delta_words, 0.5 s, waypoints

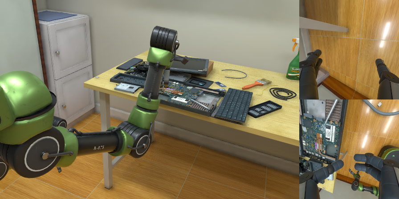R 73 425 999, 4 97 23, -17 23 -96, 22, tips 0 -20 129, 12 18 130, -12 18 130. L -403 948 1175, 22 88 42, -41 48 -78, 126, tips 0 75 145, 12 -74 147, -12 -74 147. Camera 1314, 1 45 89, 100 -3 0

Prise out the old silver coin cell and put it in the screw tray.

R right 0 tipaway 0 close 1t500500500i500500500m500500500 L down 8 near 1
